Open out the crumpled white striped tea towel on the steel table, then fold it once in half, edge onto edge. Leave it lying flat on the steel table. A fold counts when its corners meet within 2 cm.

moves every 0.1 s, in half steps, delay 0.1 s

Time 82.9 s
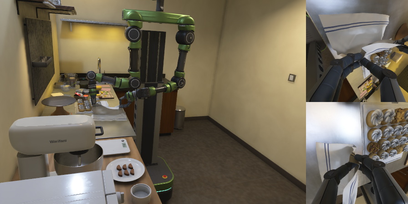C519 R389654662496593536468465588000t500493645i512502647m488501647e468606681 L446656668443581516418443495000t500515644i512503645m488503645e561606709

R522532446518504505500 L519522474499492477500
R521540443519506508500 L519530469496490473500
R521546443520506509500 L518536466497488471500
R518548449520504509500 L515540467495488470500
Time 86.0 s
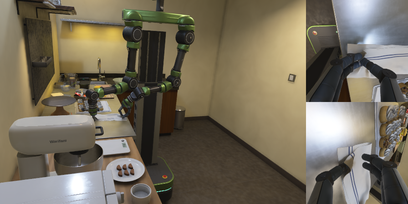C519 R394672644488570570485429569023t500479645i512519646m488520646e459606676 L453672655480598506404481481000t500515644i512503645m488502646e551604703

R469498499
R464498495
R464500492
R462500491
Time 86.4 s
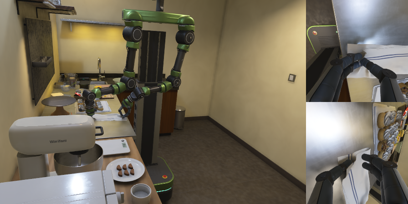C519 R388672643489569571485428568023t500480645i512519646m488519646e455606673 L452672655480598506404481481000t500515644i512503645m488502646e551604703

R463500489499500502500
R463500489
R465500488
R470498488
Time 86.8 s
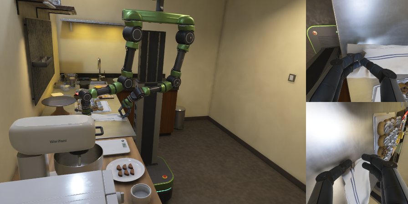C519 R381673641489569571485428568023t500480645i512519646m488519646e450605669 L453672655480598506404481481000t500515644i512503645m488502646e551604703

R481496492
hold
R499498502
hold
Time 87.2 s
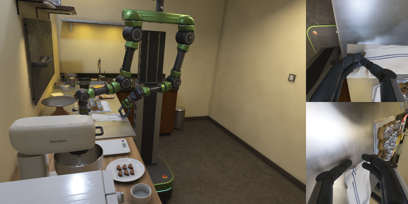C519 R379673640489569571485428568023t500480645i512519646m488519646e448604667 L452672655480598506404481481000t500515644i512503645m488502646e551604703

hold
R505484503496500498500 L504500502t500487495i500508495m500509495
R512470502492498498500 L505500503t500496499i500494500m500495499
R531460505488498498500 L507500504t500506501i500479501m500479501
R553464510486498497500 L509500505t500510502i500477502m500477501
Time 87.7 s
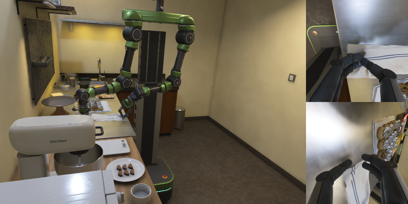C519 R380670640489571569484430570023t500480645i512519646m488519646e450605669 L453673655480598506404481481000t500514643i512500645m488500645e552604703

R568476516486498497500 L509500505t500512502i500477501m500477501
R575490517487498495500 L510498503t500507502i500487501m500487501
R564504516 L508498502t500502500m500494500
R548514512 L508498502
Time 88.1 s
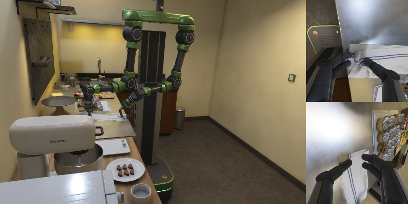C519 R391666642489577563482436575023t500480645i512519646m488519646e460606677 L454673655480598506404481481031t500525646i512477646m488477647e553605703

R527520505
R511522501500502500500
R497522501
R493522501
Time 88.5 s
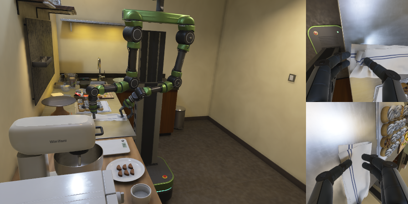C519 R395670643490578562482437575023t500480645i512519646m488519646e461606679 L455673655480598506404481481032t500525645i512476647m488476646e553605704

R493518501
R496514503
R499508502
hold
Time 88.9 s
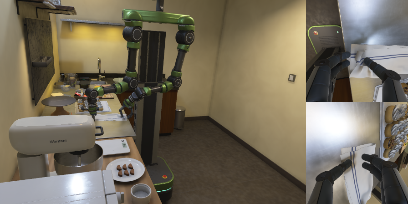C519 R394673642490578562482437576022t500480645i512519646m488519646e461606678 L455673655480598506404481481032t500525645i512476647m488476646e553605704

L501500503
hold
Rt500498501
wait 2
R502490501t500497501 L501482503
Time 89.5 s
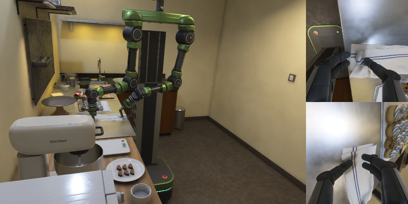C519 R394673642490578562482437576021t500481645i512519646m488519646e460606678 L455673655480598506404481481032t500525645i512476647m488476646e553605704

R504478500 L504462502
R514468499t500497501 L513440500
R530460498t500499500 L526430498499500502500
R569462498501500503500t500501500 L549428492496498507500
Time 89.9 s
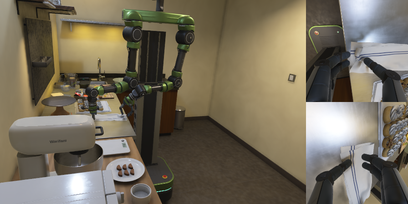C519 R396669642490578562482437576024t500478646i512519646m488519646e462606679 L456665655479598506404481481032t500525645i512476647m488476646e555605705

R605464499503500504500 L571430486493496512500
R630472499504500502500 L591438483492494514500
R638478501504502502500 L598442482492494514500
R631490505504502502500 L595450487492494514500
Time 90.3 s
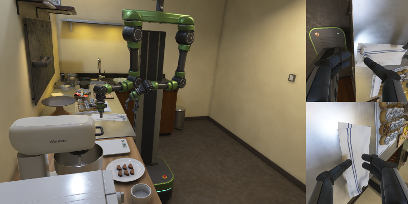C519 R416664641488576563483436575022t500480646i512519646m488519646e469605689 L470653652472596502406473479032t500525645i512476647m488476646e566606713

R624504510504504502500 L589454491493496512500
R612520515 L582462496493496512500
R606532518502504501500 L579466501494496511500
R601536520502504501500 L577468505494496511500
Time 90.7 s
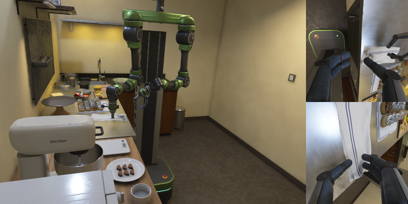C519 R436666643488575565485434574022t500480646i512519646m488519646e470603700 L485646650464593497409464478032t500525645i512476647m488476646e575605723

R596538520 L576470507494496511500
R585534518500504500500 L568474505495496509500
R568528516 L554480504496496507500
R542516511500502500500 L532486504
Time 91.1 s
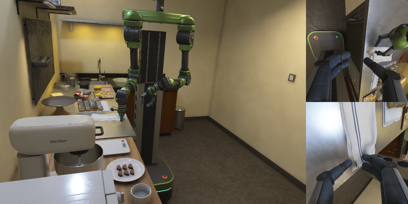C519 R451672646488574566487433573022t500480646i512519646m488519646e465602706 L496641651459591494412458477032t500525645i512476647m488476646e578603733

R520508506
hold
L500500500
hold
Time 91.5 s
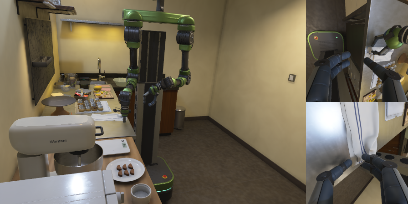C519 R453673647489574566488433573022t500480646i512519646m488519646e464602707 L498640651458591493412458477032t500525645i512476647m488476646e578603735

hold
hold
R500500500
R501500498
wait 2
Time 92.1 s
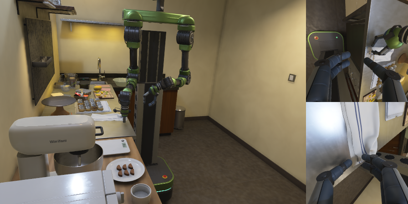C519 R454673646489574566488433573022t500480646i512519646m488519646e464602707 L498640651458591493412458477032t500525645i512476647m488476646e578603735

hold
R496498512504498500500
R495500522507494499500
R495500531511492497500
R495500534511490497500
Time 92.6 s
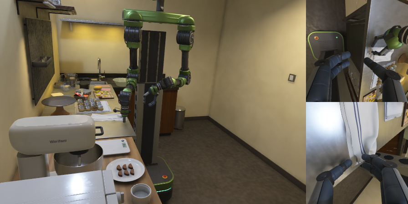C519 R453673648488573568486431571022t500480646i512519646m488519646e464602707 L498640651458591493412458477032t500525645i512476647m488476646e578603735

R495500534511492497500
R496500532508492498500
R498500521505494498500
hold
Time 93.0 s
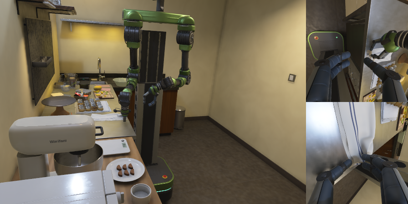C519 R452673654486569571481428566022t500480646i512519646m488519646e465601709 L498640651458591493412458477032t500525645i512476647m488476646e578603735

R500498504
hold
hold
R501482498 L497500501t500497500i500504500m500504500
R498462495 L490504502t500498500i500503500m500502500
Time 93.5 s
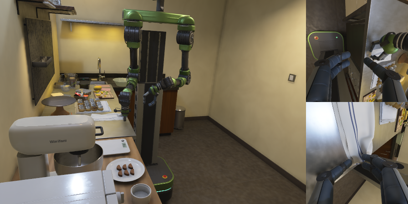C519 R452673655485568571480427566022t500480646i512519646m488519646e465601710 L498640651458591493412458477032t500525645i512476647m488476646e578603734

R486436479495500502500 L472512505502502496500t500492498i500507498m500506499
R467422464490502502500 L452520509504506493500t500499500i500502500m500501500
R445412446485502503500 L434528512507508488500t500492498i500507498m500506498
R431410434481504506500 L423534513508510484500t500502501i500499501m500499501
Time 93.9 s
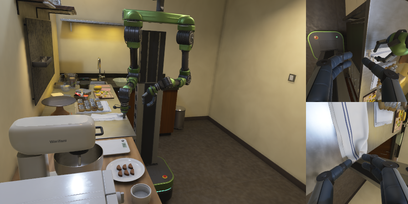C519 R449662651485571569481430568022t500480646i512519646m488519646e467601708 L493643652460592495411460478022t500520644i512481646m488480646e578604729

R428410434477504508500 L410542515509510482500t500496499i500503499m500504499
R433412446474504511500 L400548517509510480500t500504501i500497501m500498501
R443412463473504513500 L392558519508512477500t500503501
R452412475472504514500 L388564519504512475500m500498501
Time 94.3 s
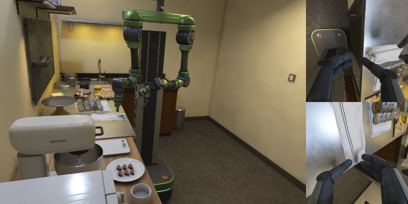C519 R437647640483579559486439578022t500480646i512519646m488519646e469603702 L478650655471596502406472481020t500519644i512482646m488481646e570606716

R458412482472506514500 L385570520504512475500
R461414484472506514500 L388568519503512474500
R466424487475506514500 L400560517502510479500
R474438489478504511500 L418548513502508483500
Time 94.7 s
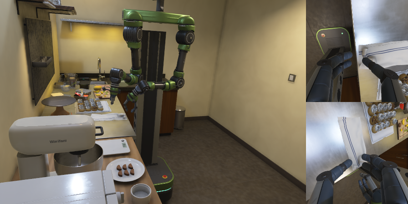C519 R429631635477587543494454589022t500480646i512519646m488519646e471603702 L456664658489599507401490489024t500521645i512481646m488480647e552604704

R485462494 L450530509
R494480499 L478514507500502496500
hold
hold
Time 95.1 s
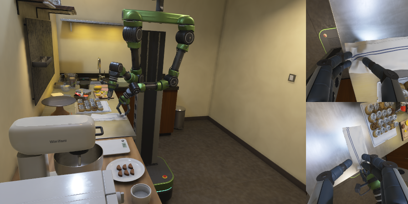C519 R426626634475589539496459591022t500480646i512519646m488519646e472603701 L450668659494600507401494491024t500521645i512480646m488480647e545603700

hold
L500502500498502499500
L498506499496502495500
L494510499494502494500
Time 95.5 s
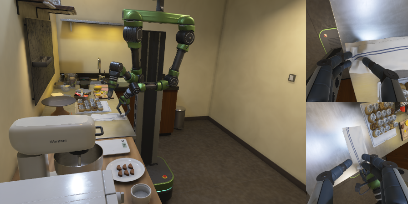C519 R426626634475589539496459591022t500480646i512519646m488519646e472603701 L450668659494600507401494491024t500521645i512480646m488480647e544602700

L488514501492502494500
L486518501494502494500
L484520500494502494500
L485520499
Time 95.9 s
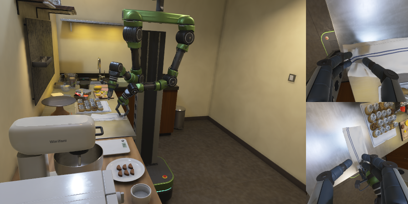C519 R426626634475589539496459591022t500480646i512519646m488519646e472603701 L448671659498600503400498492024t500521645i512480646m488480647e541601699

L487520500
L491520500
L495516502500500500500
L497512501
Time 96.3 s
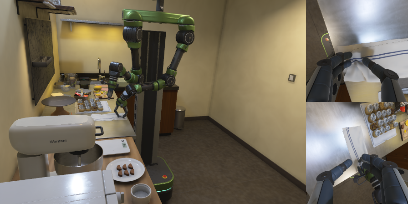C519 R426626634475589539496459591022t500480646i512519646m488519646e472603701 L445675658499600502400499493024t500521645i512480646m488480647e538600698

L501508503
hold
hold
L505506503500500496500t500505500i500494501m500495500
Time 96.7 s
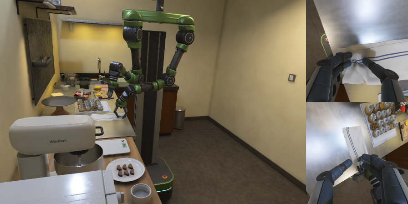C519 R426626634475589539496459591022t500480646i512519646m488519646e472603701 L445675658499600502400499493024t500521645i512481646m488480646e537600698

L509508505501500494500t500510500i500486500m500488500
L511508506i500484500m500486500
L513508505t500507500i500484501m500486500
L513506505t500506500i500487501m500489500
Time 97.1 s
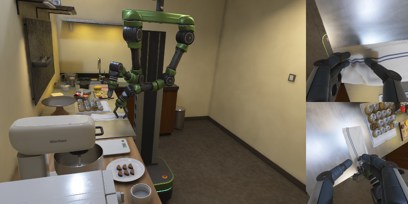C519 R426626634475589539496459591022t500480646i512519646m488519646e472603701 L446676659502600502400502493039t500528645i512472645m488472646e537600698

L514506503t500506501
Li500493501
L510506503t500497500i500502500m500501500
Lt500489498i500511499m500508500
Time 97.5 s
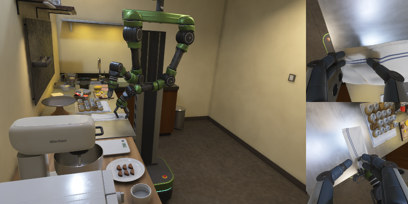C519 R426626634475589539496459591022t500480646i512519646m488519646e472603701 L447676659501600502400502493051t500532645i512463646m488465646e538600698

Lt500482495i500517497m500514498
Lt500482495i500516497m500515498
Lt500490498i500510499
Lt500498501m500504501
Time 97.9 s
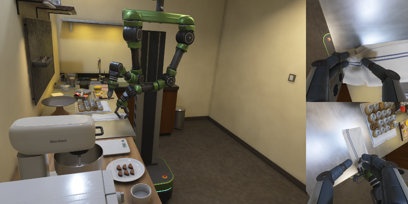C519 R426626634475589539496459591022t500480646i512519646m488519646e472603701 L447676659502600503400502493019t500514641i512478644m488478644e538600698

Lt500502503i500501502
Lt500503503
Li500499501m500499502
Lt500502501i500499501
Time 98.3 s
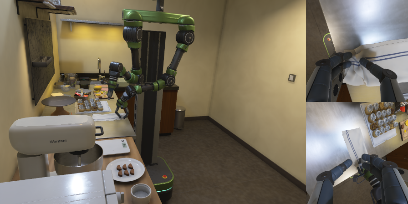C519 R426626634475589539496459591022t500480646i512519646m488519646e472603701 L447676659502600502400502493018t500516644i512480645m488480645e538600698

Lt500502501
L504500502i500499501
L504496502t500502501
L504490502i500499501
L504480502
L504470502501498503500
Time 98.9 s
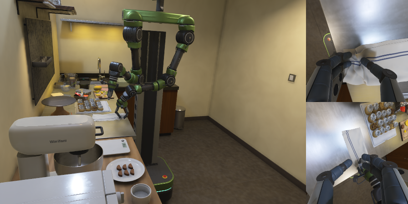C519 R426626634475589539496459591022t500480646i512519646m488519646e472603701 L447675659502600502400502493021t500518645i512479646m488479646e539601698

L505462498502498508500t500507501i500498500m500497501
L508462498507498513500t500514501i500490500m500490501
L512468495509500514500
L511478497508500511500i500493500m500493500
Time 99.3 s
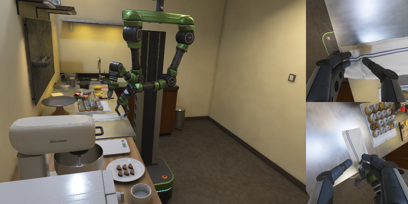C519 R426626634475589539496459591022t500480646i512519646m488519646e472603701 L448669658497600505400498492035t500526646i512474647m488474647e542602699

hold
hold
L502498501
hold
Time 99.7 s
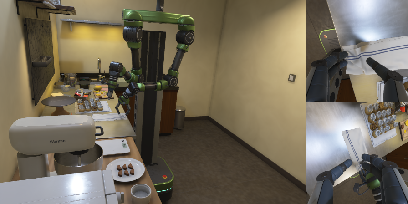C519 R426626634475589539496459591022t500480646i512519646m488519646e472603701 L449667658494600507401494492044t500531646i512470647m488470647e544602699

hold
L516504508497498496500
L530510516497494494500
L541516522493492492500
L541516522493492492500
